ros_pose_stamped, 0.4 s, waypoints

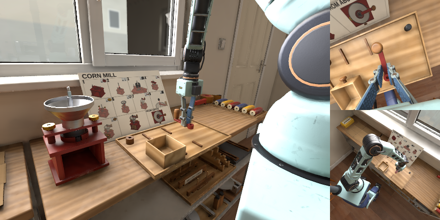R 371 -315 81, 0 0 -100, -40 -92 0, 15. Base. Camera 101 312 358, 49 -81 -32, -84 -53 5
pose: {position: {x: 0.3707, y: -0.3152, z: 0.0813}, orientation: {x: 0.979, y: -0.204, z: -0.001, w: 0.001}}
gripper: {position: 0.0152}
base: {forward: 0.0000, left: 0.0000, turn_left: 0.000}

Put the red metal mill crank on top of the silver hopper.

pose: {position: {x: 0.4127, y: -0.2272, z: 0.1971}, orientation: {x: 0.921, y: -0.390, z: -0.002, w: 0.000}}
gripper: {position: 0.0002}
base: {forward: -0.0001, left: -0.0002, turn_left: 0.000}
